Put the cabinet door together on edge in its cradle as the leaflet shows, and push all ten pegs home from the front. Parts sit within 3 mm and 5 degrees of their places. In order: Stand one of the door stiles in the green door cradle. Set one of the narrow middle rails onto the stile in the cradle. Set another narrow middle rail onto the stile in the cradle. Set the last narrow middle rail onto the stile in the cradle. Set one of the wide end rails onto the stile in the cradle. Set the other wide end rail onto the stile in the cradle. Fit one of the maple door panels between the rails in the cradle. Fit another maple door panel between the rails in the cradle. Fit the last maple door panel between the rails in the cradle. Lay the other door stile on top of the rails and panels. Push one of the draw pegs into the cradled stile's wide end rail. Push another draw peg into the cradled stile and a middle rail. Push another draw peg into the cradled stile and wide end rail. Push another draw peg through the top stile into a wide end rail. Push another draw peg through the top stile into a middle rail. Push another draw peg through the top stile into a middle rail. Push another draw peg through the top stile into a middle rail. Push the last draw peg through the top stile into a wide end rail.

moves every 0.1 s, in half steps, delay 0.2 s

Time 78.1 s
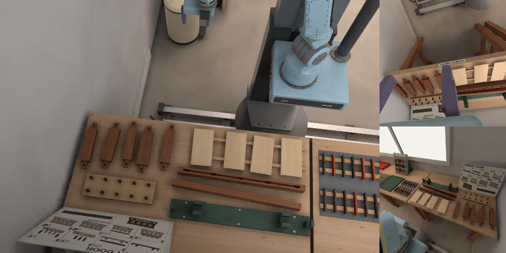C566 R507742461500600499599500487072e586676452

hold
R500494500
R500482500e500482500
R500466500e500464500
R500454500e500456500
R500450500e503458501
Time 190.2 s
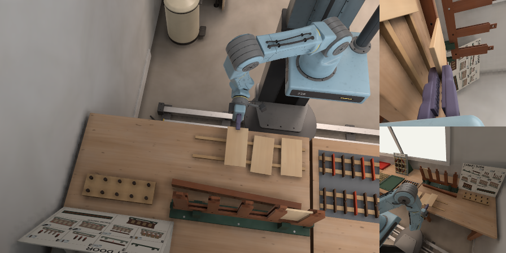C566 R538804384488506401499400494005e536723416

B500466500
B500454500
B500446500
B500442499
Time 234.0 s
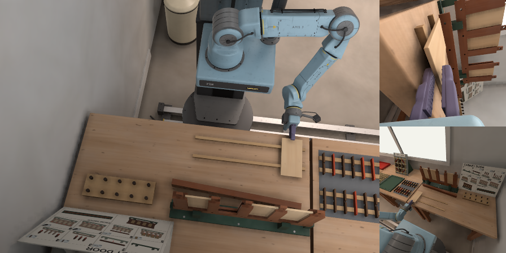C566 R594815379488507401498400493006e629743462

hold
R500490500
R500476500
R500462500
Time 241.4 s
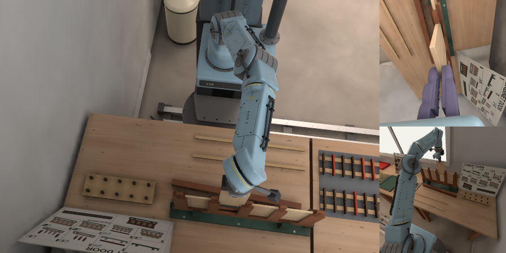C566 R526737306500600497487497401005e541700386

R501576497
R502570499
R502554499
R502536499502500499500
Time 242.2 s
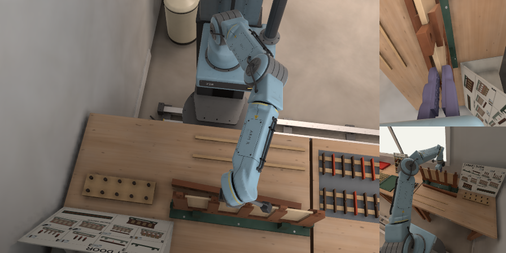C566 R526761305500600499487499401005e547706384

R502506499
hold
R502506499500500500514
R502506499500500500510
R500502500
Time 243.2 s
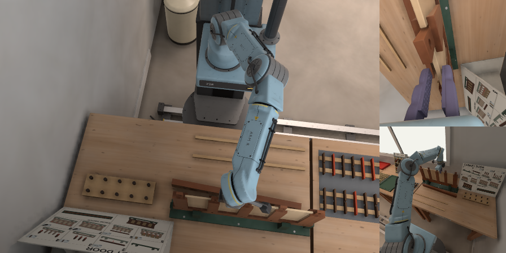C566 R526762305500600499487499401016e548706384

R499476498
R501458502500500500515
R504454516500498500500
R509470529501496502500
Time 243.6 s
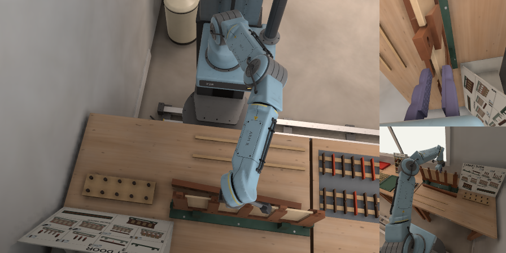C566 R526759305500600499487499401016e546705384

R514516544500496504500
R518560553500496504500
R518584553500496504500
R517588545500500504500e559508514
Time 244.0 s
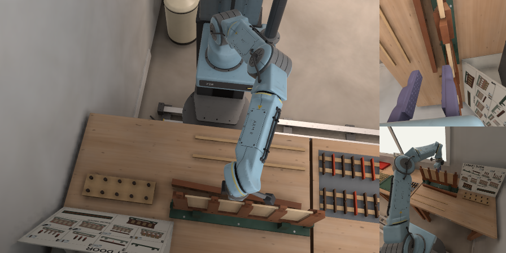C566 R528758312499600498490498401031e554698391

R515594535
R515598524500506500500
R512600510501510497500
R513598500500510496500
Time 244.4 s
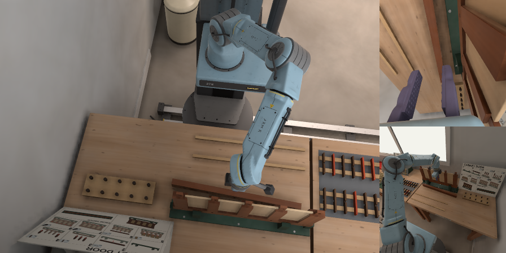C566 R532778321497600498490498401031e564702392

R509594496500508496500
R506586498499506498500
R501564497500504500500
R502542499
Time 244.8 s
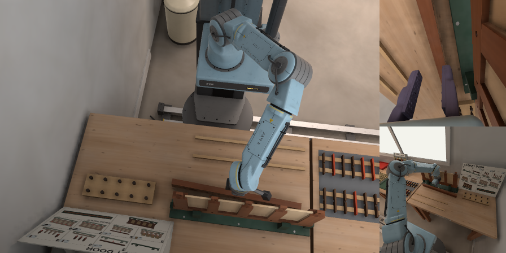C566 R534799321499600499483498401031e566712386

R500518500
R500506500
hold
hold
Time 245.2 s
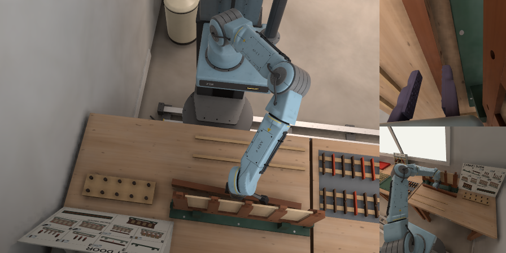C566 R534807321499600499482498402031e566715384

R500512500499502498500
R500526500499502496500
R498538501
R498538501
R501532502
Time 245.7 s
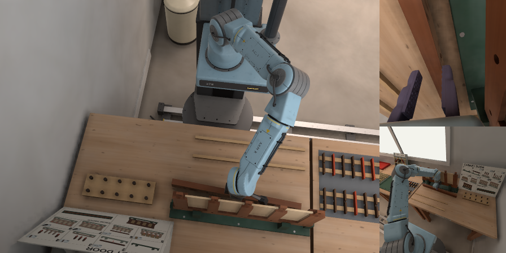C566 R534810321501600498481498402031e565718383

R501524504
R501512504
hold
hold
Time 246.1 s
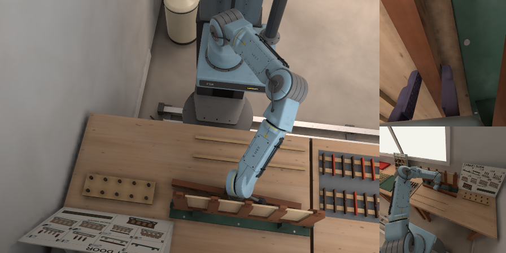C566 R534817321501600498481498402031e565721382

R500500500500500500469
hold
hold
hold
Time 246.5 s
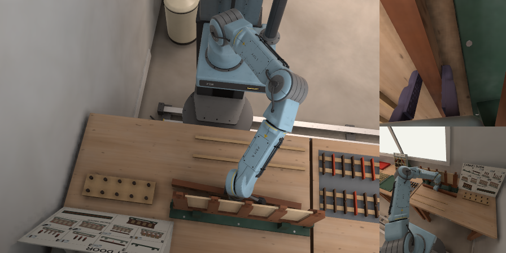C566 R534817321501600498481498402022e565721382

hold
hold
R500488500
R500466500
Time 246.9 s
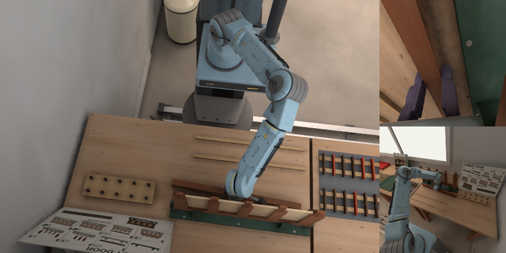C566 R534817321501600498481498402022e565721382

R500442500
R500424500e503460520
R499428498
R502444499
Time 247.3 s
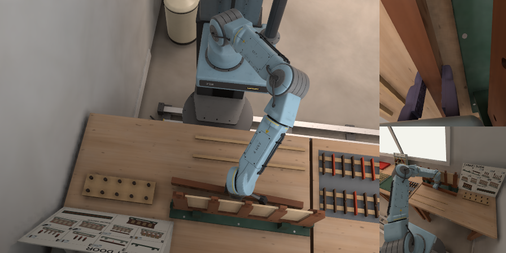C566 R534806321501600498481498402022e566714385

R500466500
R500486500
hold
hold
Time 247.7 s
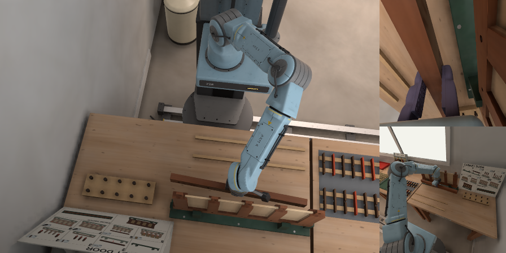C566 R534798321501600498481498402022e565710387

hold
R510478505505496496500
R521454509510494492500
R529426510511492489500
R531412508513490489500
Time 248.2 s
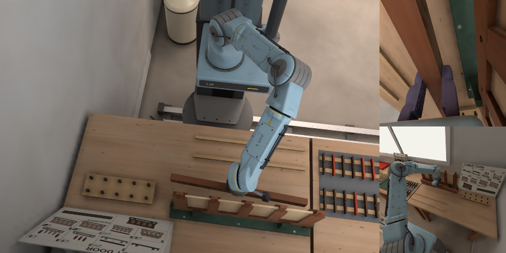C566 R536795322503600500483501401022e564707388

R526400501510490492500
R516398492
R504398477497498503500
R493398464491500510500
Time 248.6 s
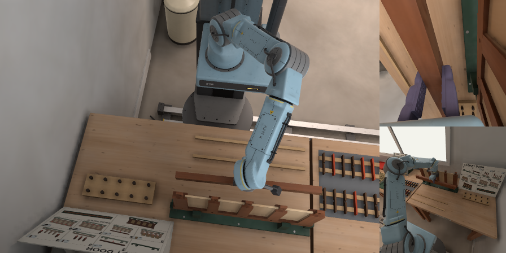C566 R541776323508599508490509401022e560698392

R487406460489502511500
R487420460491502510500
R489440466494502507500
R495464476
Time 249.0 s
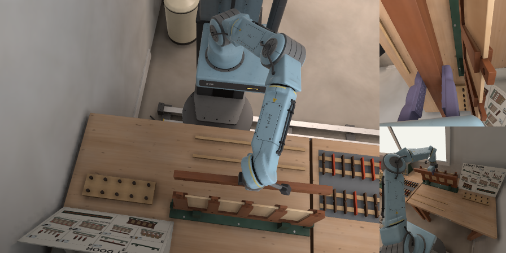C566 R540754316502600502488502401022e556696393

R500482487
hold
hold
hold
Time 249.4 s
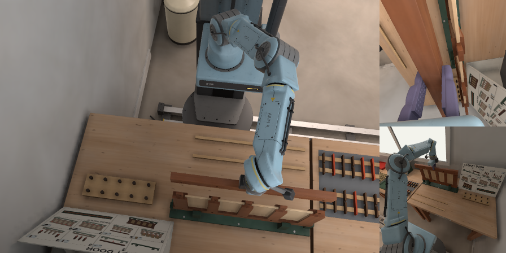C566 R539748311500600500488500401022e553697391

R497498482
R493498464502500499500
R490504457504500499500
R492504462504500499500
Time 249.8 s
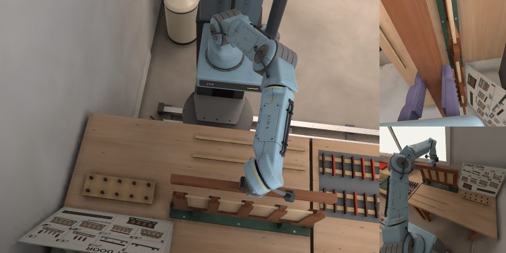C566 R539747308500600501488501401022e550701387

R495506476
R498512490
R502510499
R501510502
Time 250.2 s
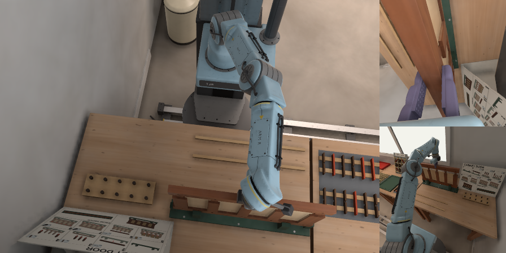C566 R537749302501600502488503401022e544709381

R500510500
R500506500501500502500
hold
hold
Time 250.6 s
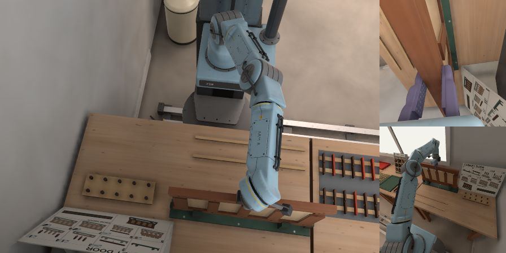C566 R537750302502600502488502401022e544708381

R502514499
R502524499
R502530499
R503538497
R503542497
R503546497
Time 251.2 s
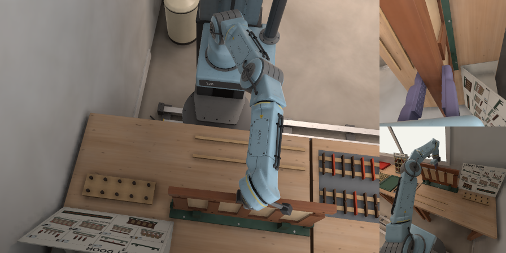C566 R537750303502600501488502401022e545708382

R502546495
R502546495
R503546497
R503544497
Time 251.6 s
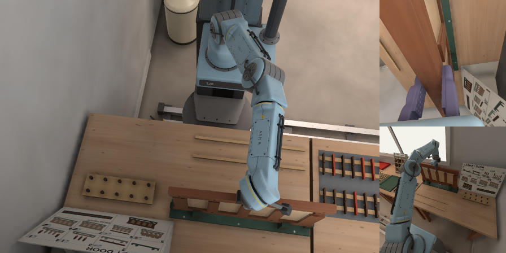C566 R537752303501600501488501401021e546708382

hold
hold
R503532497
hold
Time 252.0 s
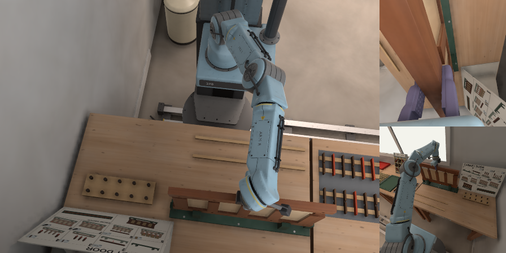C566 R537753303501600501488502401022e546709382

R503530497
R503522497
R501510497500500500500
R500502500499500503500
R500496500
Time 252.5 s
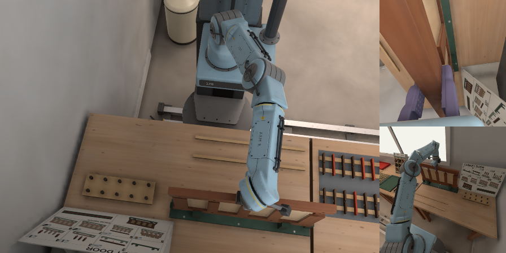C566 R537753302501600502488502401022e546709382

R500492500498500505500
R502490499498500507500
R502490499498500507500
R499494498500500506500
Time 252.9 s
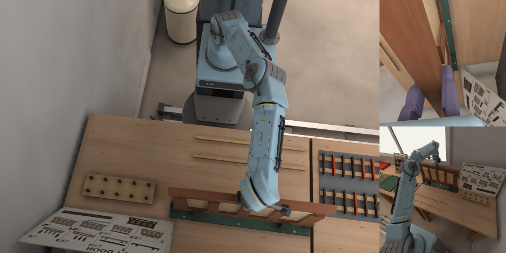C566 R537753302499600500488500401022e548708383

R497494499500500504500
R500492500497500503500
hold
hold
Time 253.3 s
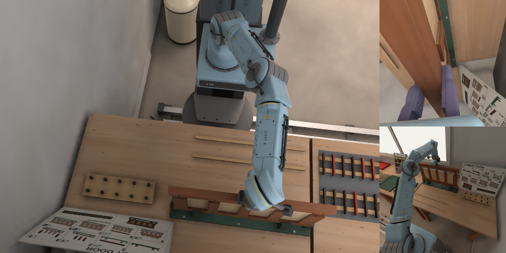C566 R537751302495600500488499401022e548707383

hold
hold
hold
hold
hold
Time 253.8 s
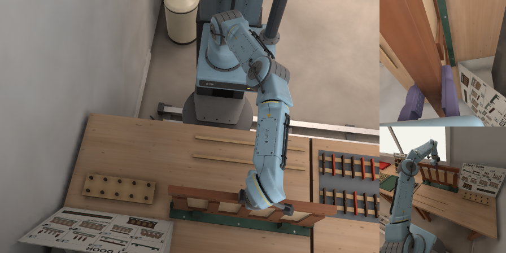C566 R537751302495600499488498401022e549707383

R498504501500502500500
R498508501
R500510500
R501510502
hold
R500502500
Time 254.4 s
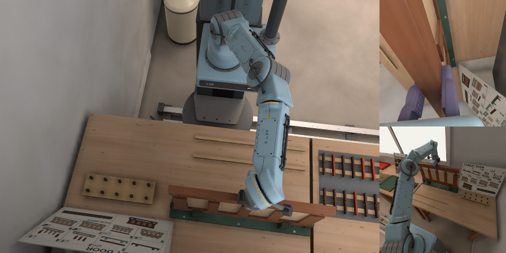C566 R537753302495600499487498401022e550707383

hold
hold
R500508500
R500516500
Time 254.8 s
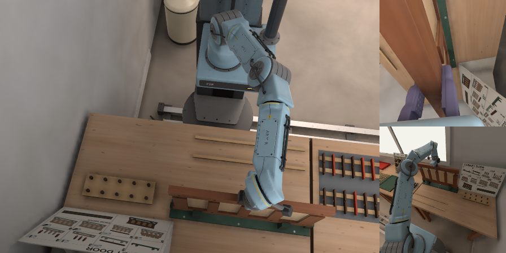C566 R537754302495600499487498401022e550708383

R500520500
R501516502
R501512502
R500510500
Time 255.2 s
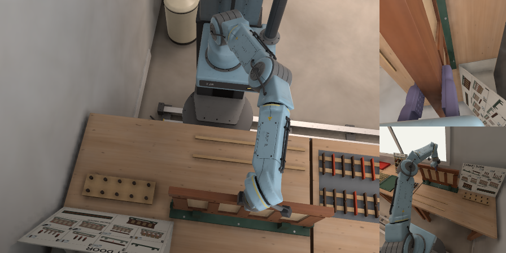C566 R537757302495600499487498401022e551708383

R500510500
R500510500
hold
hold
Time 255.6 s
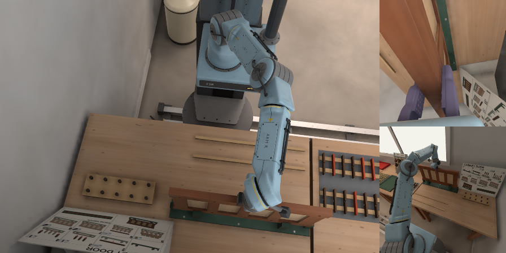C566 R537760302495600499487498401022e552709383

R500506500500500500515
R500506500500500500512
hold
hold
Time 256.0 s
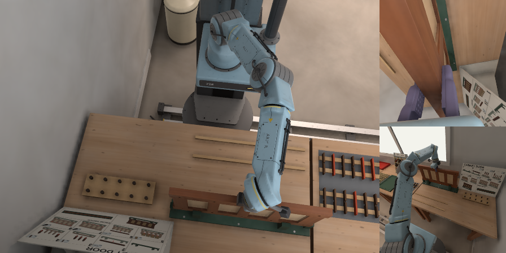C566 R537760302495600499487498401026e552709383

hold
hold
R499498498
R499492496
R501472497
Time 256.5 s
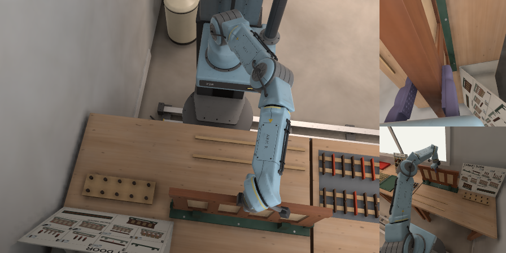C566 R537760302495600499487498401034e552709383

R502448499500502500487
R492426512500508500500
R477416524500516500500
R461428538499526498500
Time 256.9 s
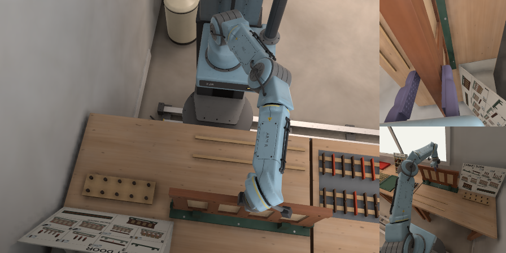C566 R537752302495600499486498401030e548707383

R446444550499534498500
R439458555499538498500
R439458555499540498500
R441460554499540498500
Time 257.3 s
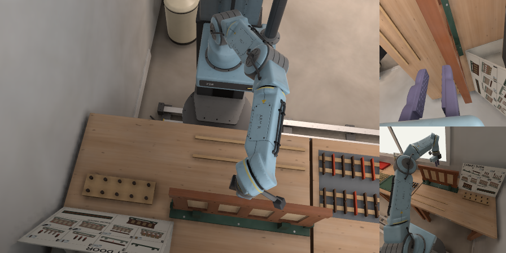C566 R528738311496600500465498406021e546695391

R442464550500538500500
R444468549498540501500
R447472546497540499500
R450474542499538498500
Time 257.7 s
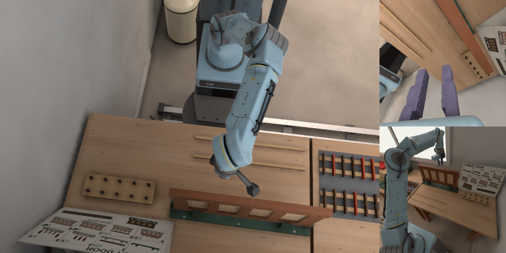C566 R515730322497600500439498421021e544686399

R449478540500540500500
R452484537500540500500
R454484536499538498500e493488511
R457490533499538498500e494492507
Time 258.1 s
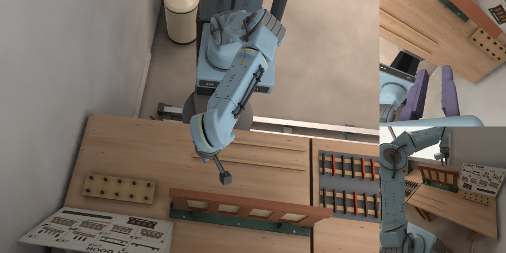C566 R503725331498600500418498442021e541680403

R459494528500538500500e490492508
R459498528500540500500
R460500525500540500500
R463506522500538500500
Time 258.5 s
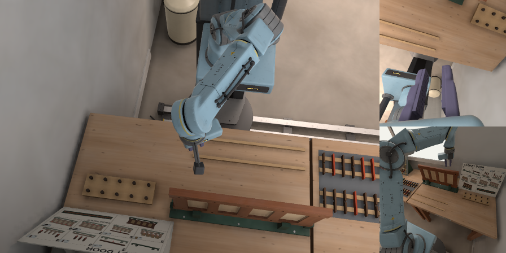C566 R494723338499600500405499468021e539679405

R465508520498540501500
R468512516498540501500
R471516515500538500500
R473522512500538500500
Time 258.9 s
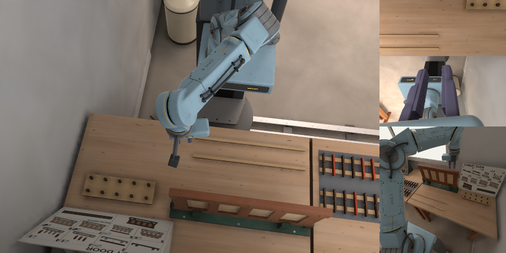C566 R486724342499600499400499498021e538678405

R473524508500538500500
R475528507500540500500
R478532504500540500500
R481534501498538501500
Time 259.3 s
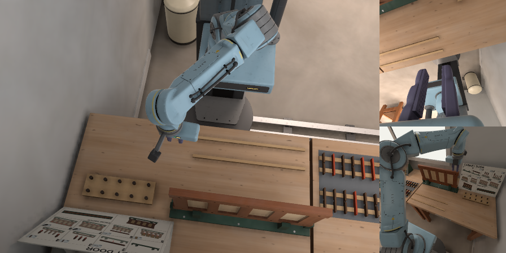C566 R480729344500600500404500527021e536681402

R483538500498538501500
R483542496500538500500
R483544496500540500500
R485548493500540500500
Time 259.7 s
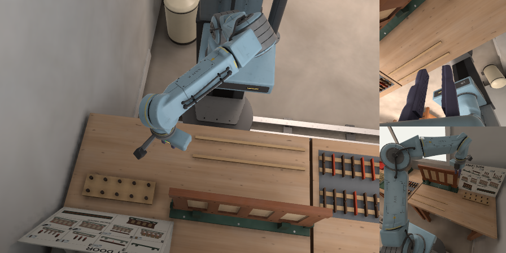C566 R476737345500600499416500554021e536684398

R487546494500538500500
R486548492500538500500
R486548492501538502500
R486548492499540503500e503534473
